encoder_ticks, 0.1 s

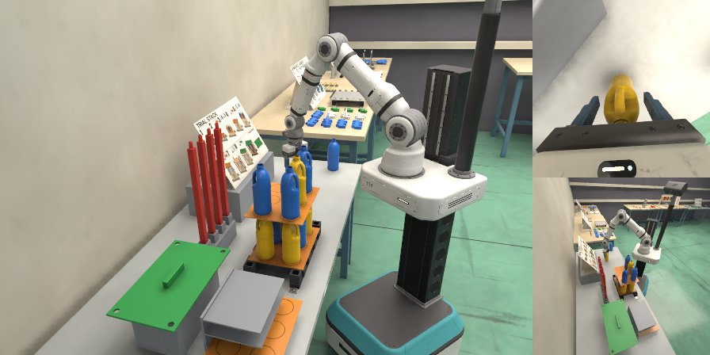R joints 75 46 109 0 25 -166, 192 -484 104, 0 0 -100, -100 -2 0, 80. Torso joints 549. Base. Camera 1151 886 868, -45 -78 -43, -85 52 -5
2898,2574,3291,2048,2329,159,80,549,0,0,2048

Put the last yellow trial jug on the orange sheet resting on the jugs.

2898,2574,3291,2049,2329,153,76,549,0,0,2048
